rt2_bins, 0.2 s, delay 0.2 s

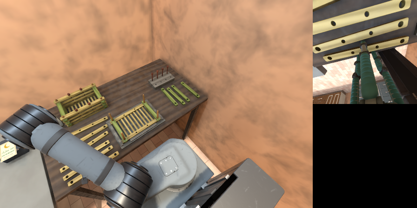R 345 289 17, 0 0 -100, 48 -88 0, 47. Base. Camera -1 125 862, 48 -35 -80, -59 -80 0

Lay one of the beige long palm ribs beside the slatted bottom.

0 128 128 128 128 128 128 255 128 128 128
